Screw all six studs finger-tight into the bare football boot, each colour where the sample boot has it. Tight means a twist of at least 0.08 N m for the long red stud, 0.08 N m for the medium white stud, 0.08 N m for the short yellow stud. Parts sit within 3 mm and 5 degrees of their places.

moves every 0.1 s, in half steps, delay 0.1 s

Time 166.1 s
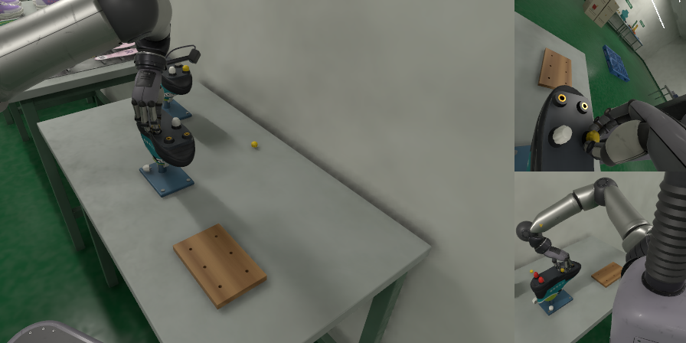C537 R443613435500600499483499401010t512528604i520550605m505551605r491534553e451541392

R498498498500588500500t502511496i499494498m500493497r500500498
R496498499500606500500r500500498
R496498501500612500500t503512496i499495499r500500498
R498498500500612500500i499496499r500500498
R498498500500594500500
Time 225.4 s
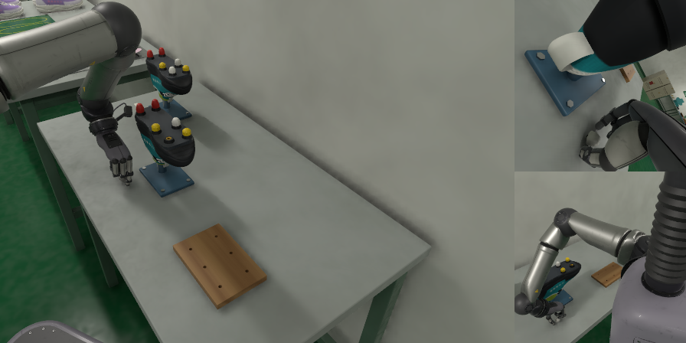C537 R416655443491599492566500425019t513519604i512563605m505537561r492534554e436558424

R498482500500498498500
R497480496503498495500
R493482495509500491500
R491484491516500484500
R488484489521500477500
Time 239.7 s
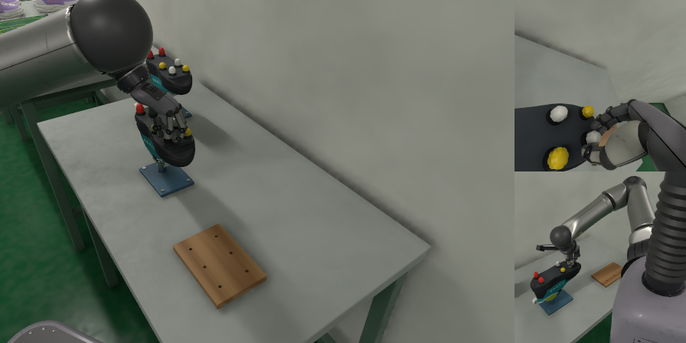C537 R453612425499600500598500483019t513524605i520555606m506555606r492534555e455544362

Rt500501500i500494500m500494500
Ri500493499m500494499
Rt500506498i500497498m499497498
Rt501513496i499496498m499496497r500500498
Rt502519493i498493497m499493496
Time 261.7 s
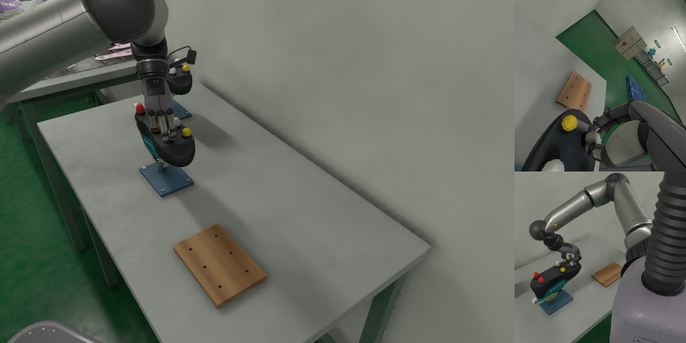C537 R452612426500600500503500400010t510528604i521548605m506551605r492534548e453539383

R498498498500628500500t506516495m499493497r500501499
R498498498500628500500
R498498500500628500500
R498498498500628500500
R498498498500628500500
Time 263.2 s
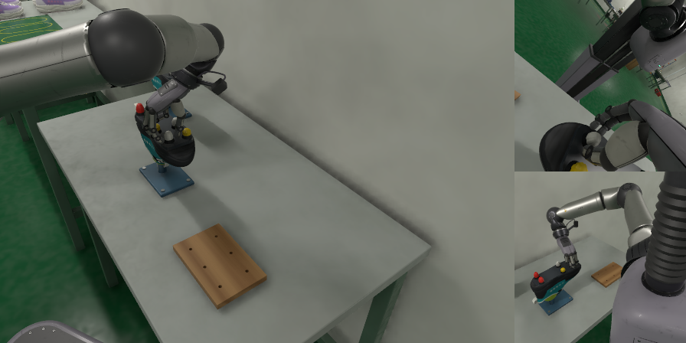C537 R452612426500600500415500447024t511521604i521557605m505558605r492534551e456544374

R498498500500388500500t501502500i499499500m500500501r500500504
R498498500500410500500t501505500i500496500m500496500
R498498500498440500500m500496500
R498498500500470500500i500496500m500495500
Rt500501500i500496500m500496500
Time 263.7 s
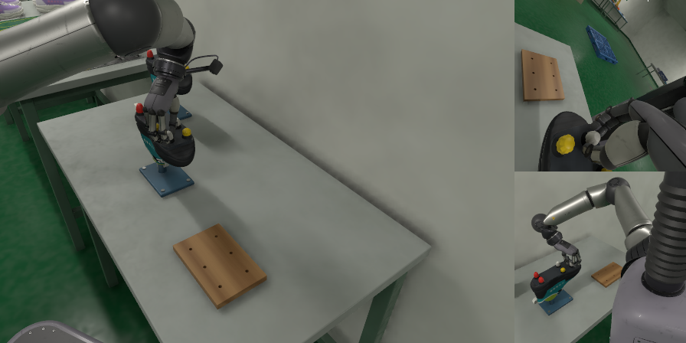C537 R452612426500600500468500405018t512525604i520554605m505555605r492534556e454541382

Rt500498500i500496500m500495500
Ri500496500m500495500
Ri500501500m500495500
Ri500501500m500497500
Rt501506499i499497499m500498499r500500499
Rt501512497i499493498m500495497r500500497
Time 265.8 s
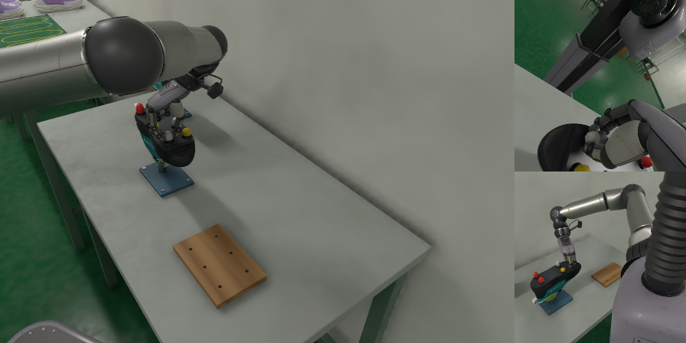C537 R452612427500600500402500480010t512527604i519549605m505549605r491536547e456548366

R499498496500526500500t507537478i497480490m499481488
R499498496500530500500t508537478i496479490m500480488
R499498496500532498500
R497498496500534498500t508536479
R497500496500534498500t509533482i495482492m500482490
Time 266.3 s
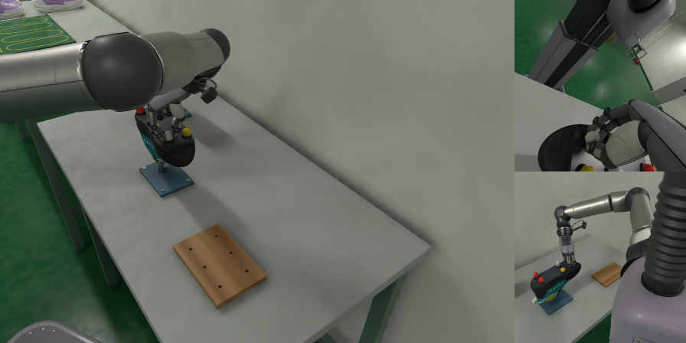C537 R452612427500600500400500504007t508528603i522547604m504548605r491536547e457552360

R497500496500534500500t510530485i495485493m500484491
R497500496500534500500t511527487i496487494m500486493
R499500496500534500500t511525489i497488495m500487494
R500500498498534498500t511524490
R498500498498534498500t512523491
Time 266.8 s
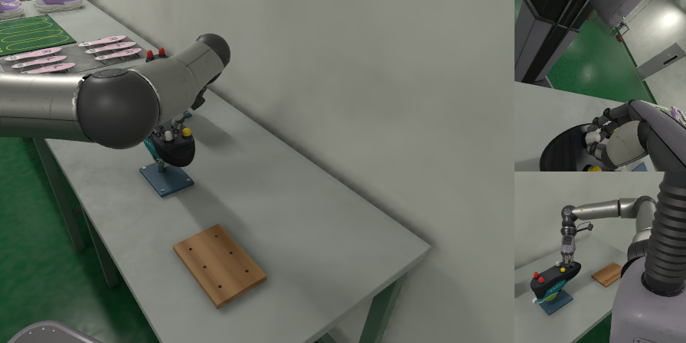C537 R453612427499600501404499527008t509528603i521548605m505549605r491536547e456560352

R497500496498534498500t511521492i496489495m500489495e491562467
R499500494500534500500t510520492e489558467
R499500494500534500500i497490496
R499500496498536498500t511520492m498488493
R497500496498536498500t512522491i497489495m498486493
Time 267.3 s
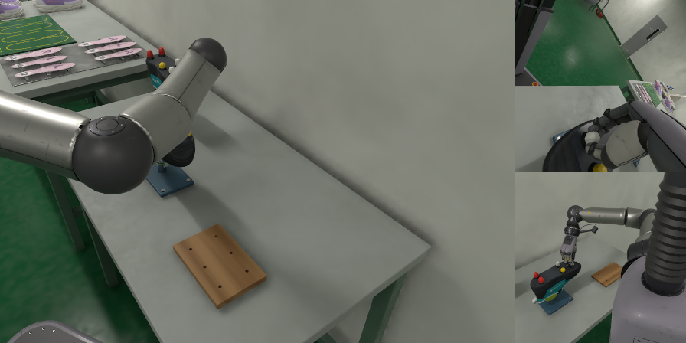C537 R453612426500600500415500553009t512527604i520547605m505551606r491536547e454572346

R500500498500534498500t510523490i497488495m499484492
R500500500500534500500t510527488i497487494m500482491
R500500498500534500500t510529486i497486494m499481490
R500500498500534500500m497481489
R502500500498536498500t510528487i498487494
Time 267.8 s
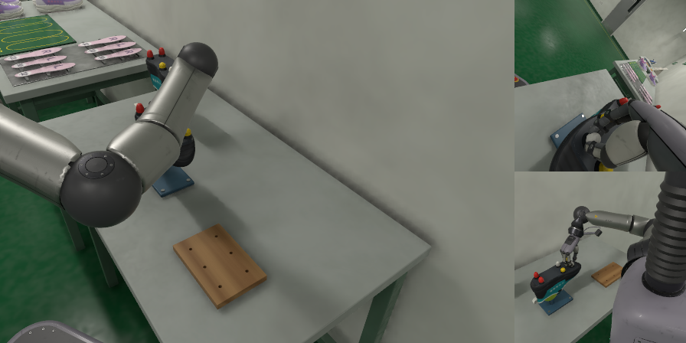C537 R452612426499600501432499573009t511528604i518547605m506551606r491536547e450580341

R502500500498536498500
R502500500500536498500t512526487m498482490
R502500500500534500500t512526488i499488495m497483491
R502500500500534500500t513525488i499489495m499482490
R502500502498534500500t513527487i498486494m504485492
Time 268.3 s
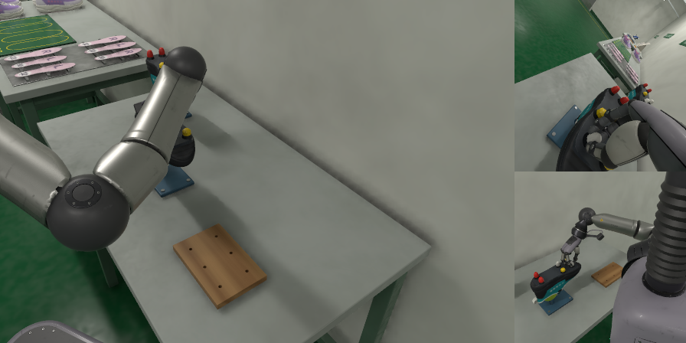C537 R453612426500600501453499588007t512529603i521549605m502549605r491536547e447585338

R498500502500536500500
R494500499498534500500t503527487m500484492
R489500493498534500500t501526488m496485493
R491500495498534500500t503525489i497484494m498486494
R496500499498534500500t506523490m502490495
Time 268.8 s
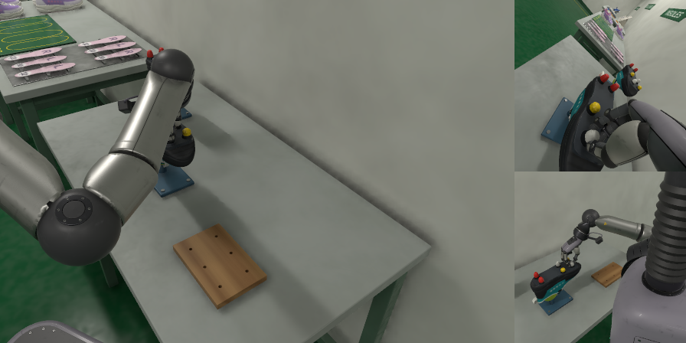C537 R454612426500600501476500597006t509530603i520550606m502546604r491536547e444588335

R496500499500528500500t507521491m502490496
Rt506520492i496486495m501491496
R492500497t506518493i496488495m500491496
R492500499498502500500t507516494m501492496
Rt507515495i497489496m501493497
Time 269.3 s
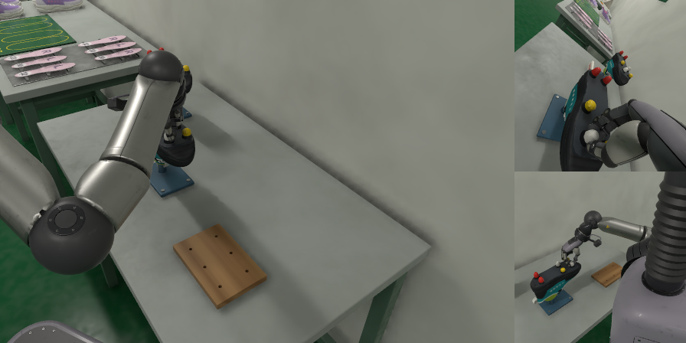C537 R454612426500600501488499599007t510529603i521550606m504547605r491536547e442589333

Rt507514495
R492500497t507515495
R492500497498496500500t504509497i498494498m500496498
R492498497498492500500t500501500i500499500m500499500
R489488495498488500500t500498500i500501500m500501500
R487472494498480500500t500497500i500503500m500502500
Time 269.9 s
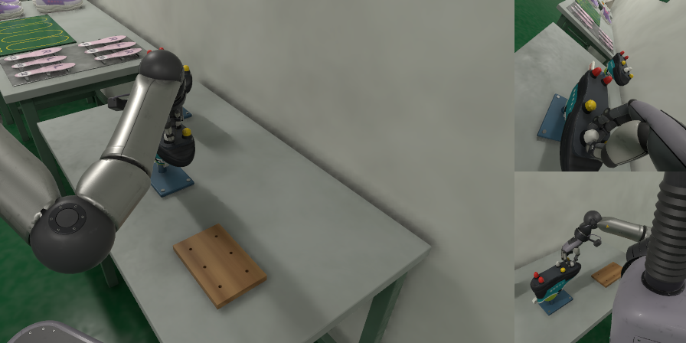C537 R454612426500600500486500599010t509528604i522551606m505549606r491536547e443589334

R485450492498466500500t501496500i500504499m500503499
R483426490498446500500t501493500i499508499m500507499r500499502
R483410490498430500500t502487500i499513499m500515499r500499504
R485404490500420500500t502489501i498511500m500513500r500499504
R485408490500424502500i499506500r501499505
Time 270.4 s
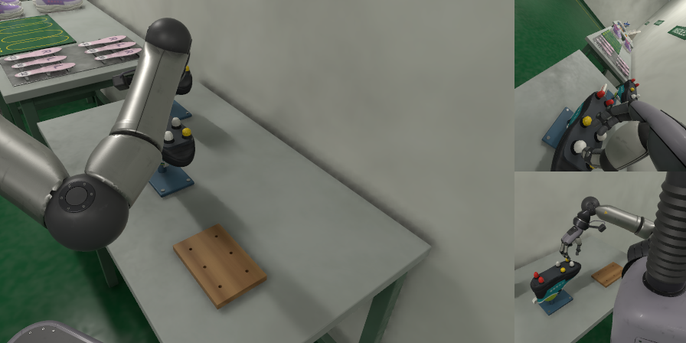C537 R450596424501600500447501585036t511516604i521564605m505564605r491535550e449581339

R485420492500438502500r501499504
R487438494498456500500r500499503
R491458495498472500500t501500500r500500502
R494474497498486500500
R496486499500494500500
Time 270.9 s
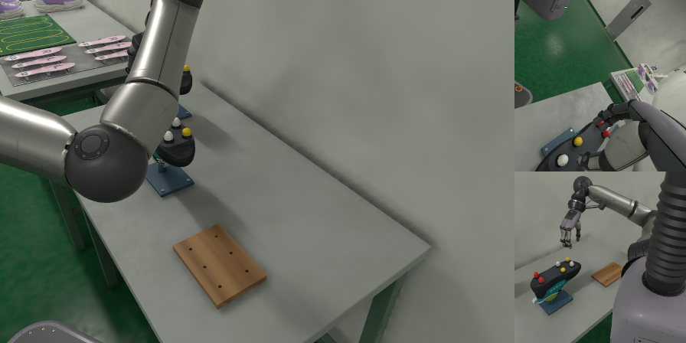C537 R448583422500600499422500562041t512513605i520566605m505566605r492534555e453570345

hold
hold
hold
hold
hold
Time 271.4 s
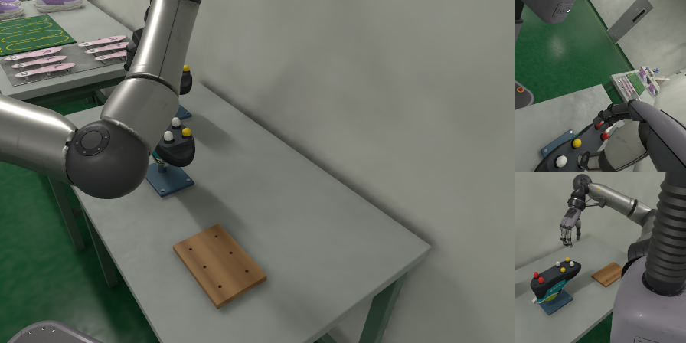C537 R448583422500600500421500562041t513513605i520566605m505566605r492534555e453570345

hold
hold
hold
hold
hold
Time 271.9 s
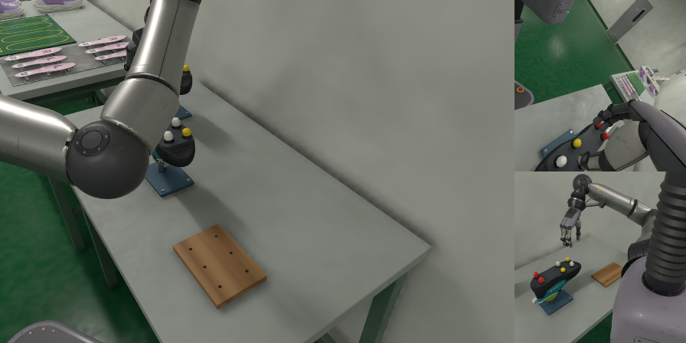C537 R448583422500600500421500562041t513513605i520566605m505566605r492534555e453570345

done
